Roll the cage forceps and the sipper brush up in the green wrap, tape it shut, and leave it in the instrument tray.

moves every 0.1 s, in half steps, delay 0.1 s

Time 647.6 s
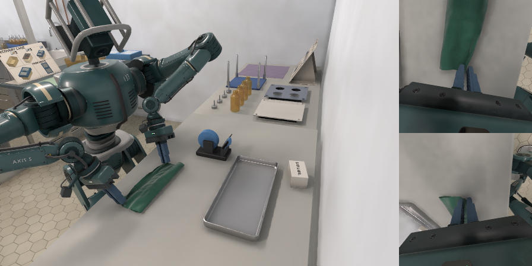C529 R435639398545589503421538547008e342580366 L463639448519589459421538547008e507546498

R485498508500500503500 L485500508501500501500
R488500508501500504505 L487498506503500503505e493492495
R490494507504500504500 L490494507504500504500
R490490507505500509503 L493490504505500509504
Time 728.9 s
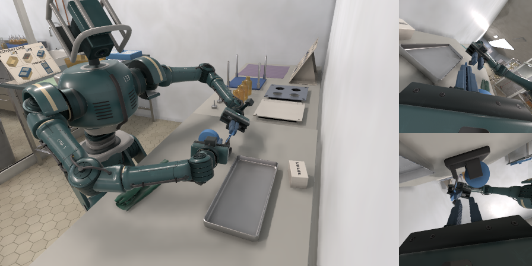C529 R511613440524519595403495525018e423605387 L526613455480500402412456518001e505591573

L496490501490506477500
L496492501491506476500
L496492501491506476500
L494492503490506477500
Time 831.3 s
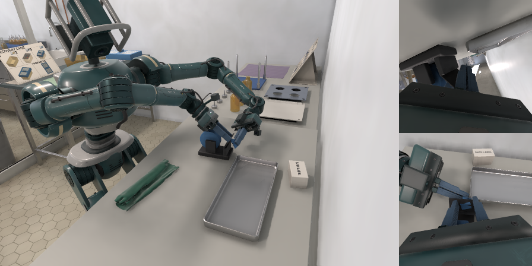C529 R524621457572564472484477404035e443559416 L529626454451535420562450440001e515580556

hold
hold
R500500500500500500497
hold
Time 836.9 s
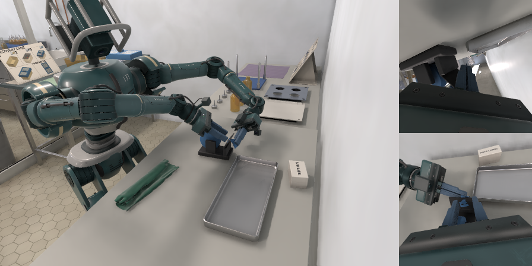C529 R521617454582557503494513401032e433563395 L529627454451535420562450440001e515580556

R495496491528490486500
R496496490527490489500
R499498493522484494500
R502502496516478499500
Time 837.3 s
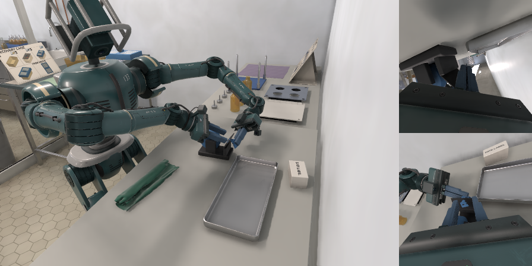C529 R520617453585550517502530405032e427571385 L529626454451535420562450440001e515580556

R503504494513476502500
R505502493513476502500
R503502492513476502500
R503502492513476502500
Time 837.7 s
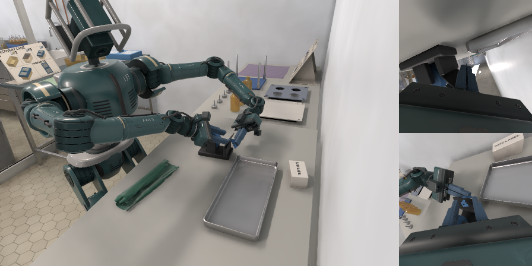C529 R520617452580548536518539409032e424568382 L529626454451535420562450440001e515580556

R503502494513476502500
R503502494513476502500
R503500494513476502500
R503500492513476502500
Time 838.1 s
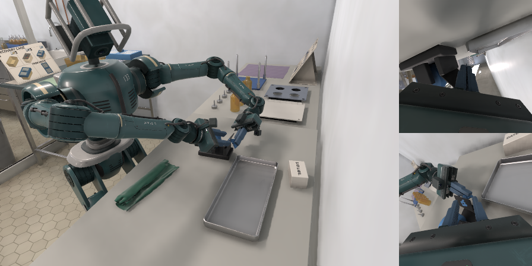C529 R521618450572545553532547418032e424559386 L529626454451535420562450440001e515580556

R503500492511476503500
R502502490511476503500
R500500492513474502500
R499502493513476502500e515524508
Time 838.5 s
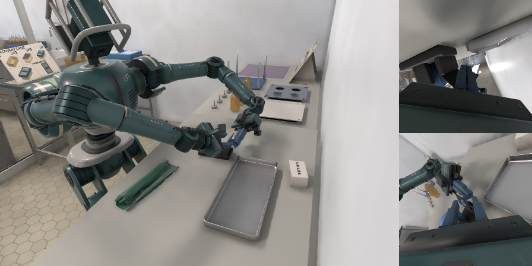C529 R522618448559540571546555431032e428556391 L529626454451535420562450440001e515580556

R500502494513476502500e513536502
R499502493510478502500e513542499
R500502494507484502500
hold
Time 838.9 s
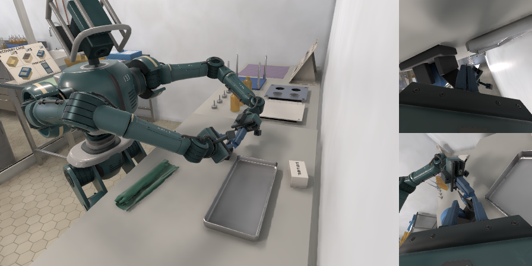C529 R522618447547536581555560441032e431563391 L529627454451535420562450440001e515580556

hold
hold
L500502500496500496500
L503502500491498490500
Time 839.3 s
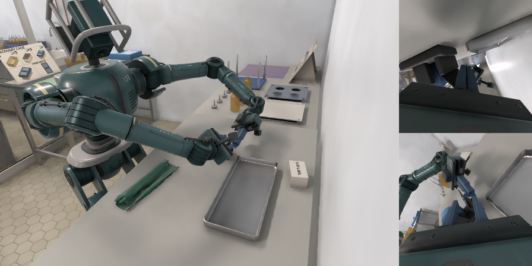C529 R522618447546535582555561443032e431564392 L529627454451535420561448440001e515580556

L503502500486498488500
L503500500488498487500
L501502499489500488500
L501500499488500487500
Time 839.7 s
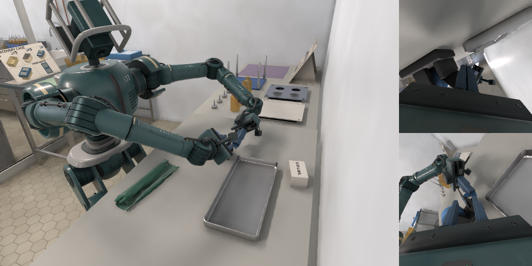C529 R522618447546535581555561443032e431564392 L530627454455532416556437446001e514582558

L501502499488498487500
L503502500488498487500
L503498500488500481500
L503496500489500473500
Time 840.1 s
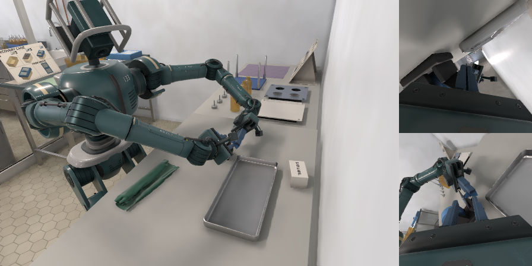C529 R522618447546535581555561443032e431563392 L530627454459529414550428452001e513583560

L501494499487500468500
L501496499487502468500
L504496499487502468500e495496510
L504494499489500470500
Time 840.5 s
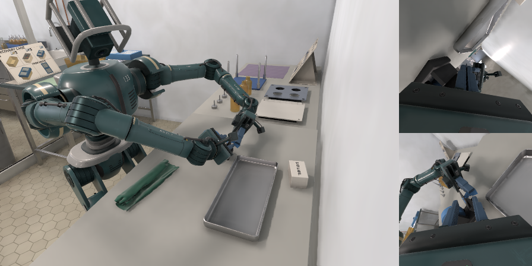C529 R522618447546535581555561443032e431563392 L531626454465530411531414459001e512583563

L503494500487500471500
L501494499487502471500
R500500500 L503494500487502471500
L501492499487500474500
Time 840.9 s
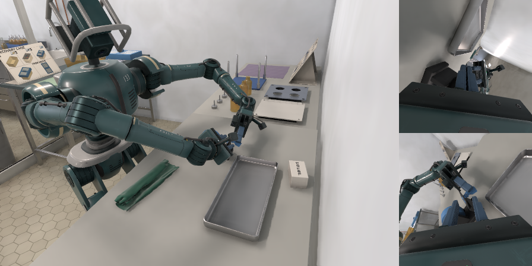C529 R522618447546535581555561443032e431563392 L531624453471529409511406467001e511584565

L503494500488500475500
L501494499488502475500
L501494499488502475500
L500492500487500477500
